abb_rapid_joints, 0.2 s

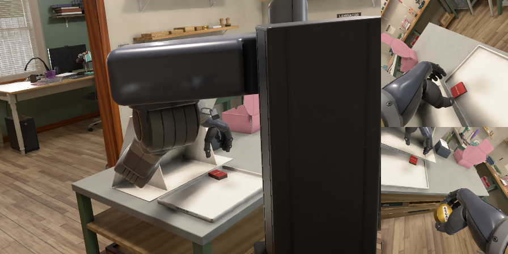R joints 2 27 -4 121 8 -110 -4, 455 -165 989, 0 0 -100, 98 20 0, 50, tips 15 14 124, 22 78 125, 4 80 126, -12 73 122, -27 75 109. L joints 21 59 -46 66 54 -74 -31, 637 102 949, 9 7 -99, -60 80 0, 62, tips 15 -8 124, 21 -85 125, 4 -85 125, -13 -86 121, -27 -88 110. Torso joints 590. Base. Camera -611 145 1385, 96 3 -27, 1 -100 -9
T_ROB_R: MoveAbsJ [1.7,26.8,-3.7,120.5,7.9,-109.9,-4.1], vmax, fine, tool0;
T_ROB_R: g_MoveTo 49.8;
T_ROB_R: Set_thumb [15.4,13.9,124.3];
T_ROB_R: Set_index [21.8,77.8,125.4];
T_ROB_R: Set_middle [3.7,79.6,125.7];
T_ROB_R: Set_ring [-12.4,73.4,121.9];
T_ROB_R: Set_little [-27.5,75.0,109.4];
T_ROB_L: MoveAbsJ [20.6,59.3,-46.4,65.7,54.1,-74.1,-31.2], vmax, fine, tool0;
T_ROB_L: g_MoveTo 61.8;
T_ROB_L: Set_thumb [14.9,-8.5,124.4];
T_ROB_L: Set_index [21.2,-85.2,125.5];
T_ROB_L: Set_middle [3.9,-85.3,125.4];
T_ROB_L: Set_ring [-12.8,-85.5,121.4];
T_ROB_L: Set_little [-27.4,-88.2,109.5];
Set_torso [589.8];
Set_base [0.0,0.0,0.0];

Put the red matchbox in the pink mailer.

T_ROB_R: MoveAbsJ [1.6,27.0,-3.8,120.5,7.7,-110.3,-4.0], vmax, fine, tool0;
T_ROB_R: g_MoveTo 35.1;
T_ROB_R: Set_thumb [15.3,31.5,121.4];
T_ROB_R: Set_index [20.7,69.0,124.3];
T_ROB_R: Set_middle [4.6,71.1,124.4];
T_ROB_R: Set_ring [-12.0,71.6,121.7];
T_ROB_R: Set_little [-27.5,74.8,109.4];
T_ROB_L: MoveAbsJ [19.9,59.5,-46.2,64.5,54.4,-73.3,-32.2], vmax, fine, tool0;
T_ROB_L: g_MoveTo 61.6;
T_ROB_L: Set_thumb [14.8,-7.9,123.6];
T_ROB_L: Set_index [21.2,-85.6,125.5];
T_ROB_L: Set_middle [3.8,-86.0,125.4];
T_ROB_L: Set_ring [-12.8,-85.4,121.4];
T_ROB_L: Set_little [-28.1,-90.3,108.8];
Set_base [0.1,-0.1,0.0];
